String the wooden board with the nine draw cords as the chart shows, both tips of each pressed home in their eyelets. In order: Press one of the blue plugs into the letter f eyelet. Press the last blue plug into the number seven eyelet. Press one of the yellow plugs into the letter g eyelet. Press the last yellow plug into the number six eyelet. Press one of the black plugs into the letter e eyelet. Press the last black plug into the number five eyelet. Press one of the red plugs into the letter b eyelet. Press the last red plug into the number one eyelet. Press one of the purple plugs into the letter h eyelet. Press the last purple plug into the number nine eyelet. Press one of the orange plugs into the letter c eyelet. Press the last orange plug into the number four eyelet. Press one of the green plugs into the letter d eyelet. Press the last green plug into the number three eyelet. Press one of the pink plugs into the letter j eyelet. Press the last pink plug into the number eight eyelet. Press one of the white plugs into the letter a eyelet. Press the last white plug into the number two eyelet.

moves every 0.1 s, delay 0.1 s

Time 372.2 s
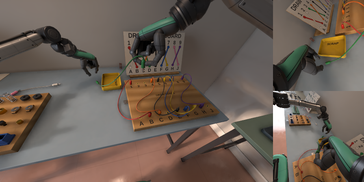C543 R504533318485595473413500550002t519533607i520556609m506545562r490543556l478541551e603519285 L439572363500600500436500423012t515473624i515434625m506457574r490460566l478461559e397532267

hold
hold
hold
hold
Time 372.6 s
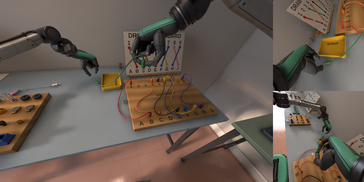C543 R504533318485595473413500550002t519533607i520556609m506545562r490543556l478541551e603519285 L439572363500600500436500423012t515473624i515434625m506457574r490460566l478461559e397532267

hold
hold
hold
hold
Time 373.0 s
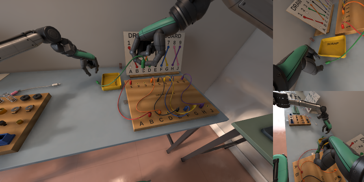C543 R504533318485595473413500550002t519533607i520556609m506545562r490543556l478541551e603519285 L439572363500600500436500423012t515473624i515434625m506457574r490460566l478461559e397532267

hold
hold
hold
Rt499507496i501489492
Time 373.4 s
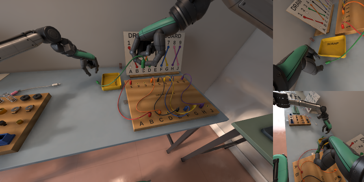C543 R504533318485595473413500550002t519533607i520556609m506545562r490543556l478541551e603519285 L439572363500600500436500423012t515473624i515434625m506457574r490460566l478461559e397532267

hold
hold
L501505500500503500500
L503513501500507500500
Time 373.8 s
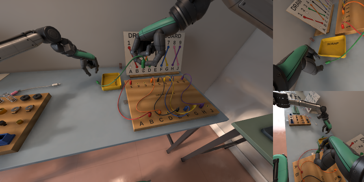C543 R504533318485595473413500550002t519533607i518556609m506545562r490543556l478541551e603519285 L439572363500600500435500424012t515473624i515434625m506457574r490460566l478461559e397532267

L505521501500511500500
L505526502500513500500
L503525501500510500500
L502519501500505500500
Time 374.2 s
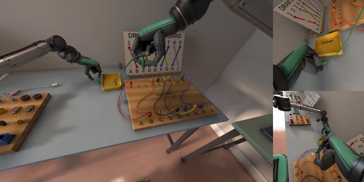C543 R504533318485595473413500550002t519533607i518556609m506545562r490543556l478541551e603519285 L441582364500600500424500435012t515473624i515434625m506457574r490460566l478461559e401537269

L501513500500502500500
L501509500
L500504500
hold
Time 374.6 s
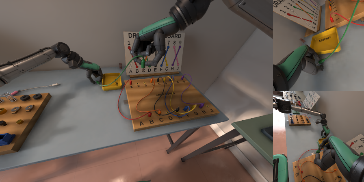C543 R504533318485595473413500550002t519533607i518556609m506545562r490543556l478541551e603519285 L442587364500600500422500437012t515473625i515434625m506457574r490460566l478461559e403540270

hold
Lt500498500i500501500
Lt500495500i500504500
Lt500495500
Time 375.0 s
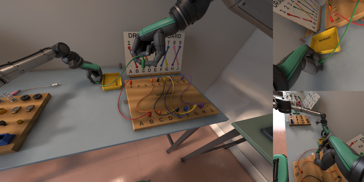C543 R504533318485595473413500550002t519533607i518556609m506545562r490543556l478541551e603519285 L441587364500600500422500437011t515472625i515435625m506457574r490460566l478461559e403540270

L500501500t500494500i500504500
Lt500494500i500504500
Lt500494499i500504500
Lt500494499i500505500
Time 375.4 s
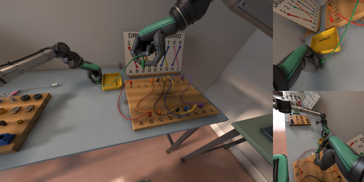C543 R504533318485595473413500550002t519533607i518556609m506545562r490543556l478541551e603519285 L441587364500600500422500437003t515466625i516440625m506457574r490460566l478461559e403540270

Lt500498499i500501499
Lt501494498i501505498m500500499r500500499
Lt501490497i501509497m500500497r500500497l501499498
Lt502488496i502511496
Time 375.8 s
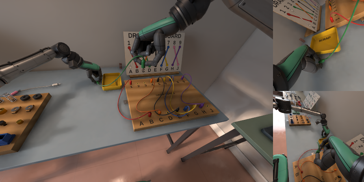C543 R504533318485595473413500550002t519533607i518556609m506545562r490543556l478541551e603519285 L441587364500600500422500437001t515465624i516441625m506457574r490460565l478461559e403540270

Lm500500497r500500497l501499497
Rt498507496 Lm500500497r500500497
Lm500500497r500500497l500500498
Lt501489497m500500497r500500497l500500498
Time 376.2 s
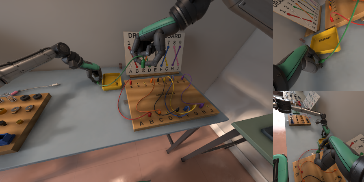C543 R504533318485595473413500550002t518533607i518556609m506545562r490543556l478541551e603519285 L441587364500600500422500437000t515464624i516442625m506456570r490460561l479460556e403540270

hold
L500497500m500500497r500499497l500499498
L500493500
L500485500m500500497l500499498
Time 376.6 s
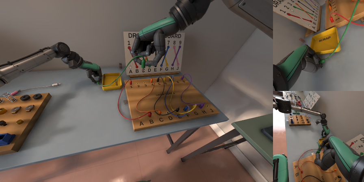C543 R504533318485595473413500550002t517534607i518556609m506545562r490543556l478541551e603519285 L441586364500600500422500437000t515464624i516442625m506456566r490459558l479459553e403540270

L500478499
L501473499m500499498r499499499l500499498e499486500
L503471498500500498500e499486501
L508468495500500493500e496490498
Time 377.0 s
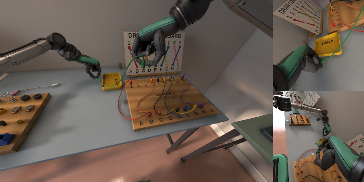C543 R504533318485595473413500550002t517534607i518556609m506545562r490543556l478541551e603519285 L442577364501600500422501437000t515464624i516442625m506456564r490459557l478458551e402536270

L515467491500499489500m500500499r500498499
R504504499500501500500 L522467486500498483500
R510509499500502500500 L528467482500498478500
R520517498500502500500e518506483 L532467480500498476500
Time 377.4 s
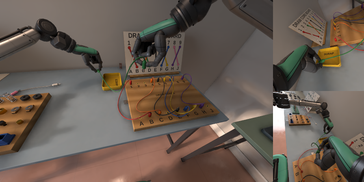C543 R505534318484595473414500551002t517534607i518556609m506545562r490543556l478541551e603519284 L450562360521598501425516436001t515464624i516442625m506455563r490457556l478458550e399534268

R529525497499503501500 L533466480500498475500
R536531495499504501500 L533467480500498475500
R540535495499505500500 L533468480500497474500e490513488
R540535496499505500500 L534468480500497474500e491513488
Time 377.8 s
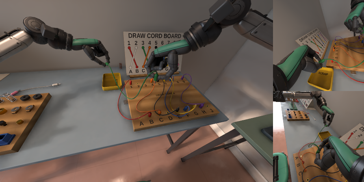C543 R518546317482595473416500555002t517534607i518556609m506545562r490543556l478541551e613524274 L466548351554584503438542433001t515464624i516442625m506455563r490457556l478458550e393539262

R539535495499504501500 L534468480500498474500
R534536495498504500500 L532471482499498476500
R527534497499503500500 L529473484500498478500
R517531497500502500500 L522480487500499483500
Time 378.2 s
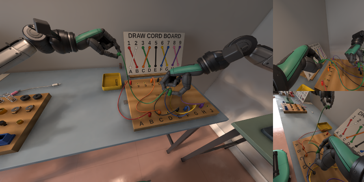C543 R534561315479594473420500561002t517534607i518556609m506545562r490543556l478541551e622530258 L481533343580559505460560431001t515464624i516442625m506455563r490457556l478458550e390545258

R509528496 L514487491500499489500
R504523495 L508493495500499494500t502489496i501510497
R503517493 L503498499500500497500
R502511493
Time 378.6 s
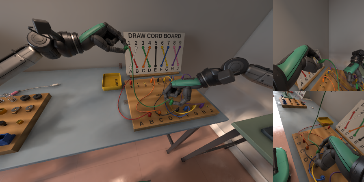C543 R538573314479594473421500562002t517534607i518556609m506545562r490543556l478541551e624531251 L487528340588547507470566431000t515464624i516442625m506455563r490457556l478458550e391549257

R501506493 L500500500
R501502496t501509495i502488493
R500501498
hold
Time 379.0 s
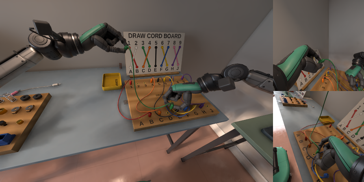C543 R538575311479594473421500562001t517534606i524555609m506545562r490543556l478541551e625531249 L487528340588547506470566431000t515464624i516441625m506455563r490457556l478458550e391550257

hold
Rt502507497i494492496l500501500
Rt502504498i493495497
Ri495493496
